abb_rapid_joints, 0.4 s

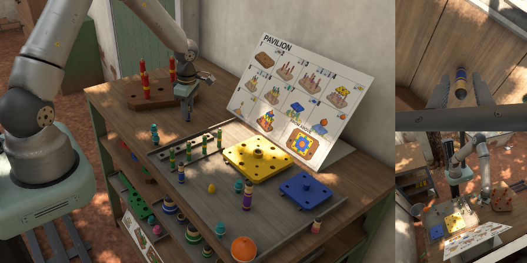R joints -33 42 -29 108 32 38 41, 526 96 897, 0 0 -100, -82 -57 -1, 34. Torso joints 572. Base. Camera -2 -743 1533, 46 67 -59, 83 -56 0
MoveAbsJ [-33.4,41.6,-28.5,108.5,31.6,37.7,40.6], vmax, fine, tool0;
g_MoveTo 34.5;
Set_torso [572.4];
Set_base [0.0,0.0,0.0];

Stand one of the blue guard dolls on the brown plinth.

g_MoveTo 27.5;
Set_base [-0.1,-0.2,0.0];
